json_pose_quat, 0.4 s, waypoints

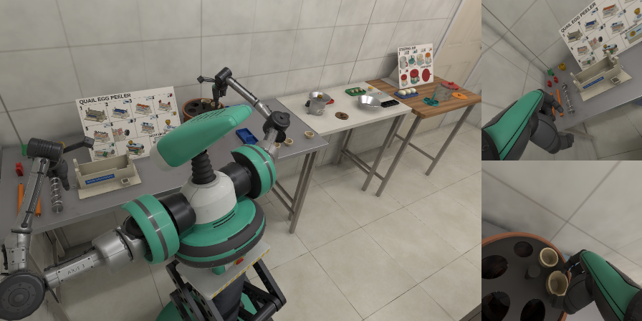R 617 -479 161, 0 0 -100, 84 -54 -1, 29, tips 15 16 124, 15 75 125, 6 45 62, -10 43 56, -22 41 51. L 400 315 236, 0 0 -100, -100 10 0, 30, tips 15 -16 124, 15 -77 126, 7 -44 74, -10 -40 66, -21 -39 59. Base. Camera -434 423 920, 53 -57 -63, -68 -73 9
{"right": {"position": [0.617, -0.479, 0.161], "rotation": [0.003, -0.877, -0.481, 0.001], "gripper": 0.029, "thumb": [0.015, 0.016, 0.124], "index": [0.015, 0.075, 0.125], "middle": [0.006, 0.045, 0.062], "ring": [-0.010, 0.043, 0.056], "little": [-0.022, 0.041, 0.051]}, "left": {"position": [0.400, 0.315, 0.236], "rotation": [0.002, 0.672, -0.740, 0.001], "gripper": 0.030, "thumb": [0.015, -0.016, 0.124], "index": [0.015, -0.077, 0.126], "middle": [0.007, -0.044, 0.074], "ring": [-0.010, -0.040, 0.066], "little": [-0.021, -0.039, 0.059]}, "base": [0.000, 0.000, 0.000]}

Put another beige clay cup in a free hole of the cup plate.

{"right": {"position": [0.617, -0.479, 0.154], "rotation": [0.000, -0.874, -0.485, -0.002], "gripper": 0.033, "thumb": [0.015, 0.013, 0.125], "index": [0.015, 0.078, 0.126], "ring": [-0.011, 0.043, 0.056], "little": [-0.021, 0.041, 0.051]}, "left": {"position": [0.401, 0.315, 0.236], "rotation": [-0.001, 0.671, -0.742, 0.001], "thumb": [0.015, -0.015, 0.124], "middle": [0.007, -0.044, 0.073], "little": [-0.022, -0.039, 0.059]}}
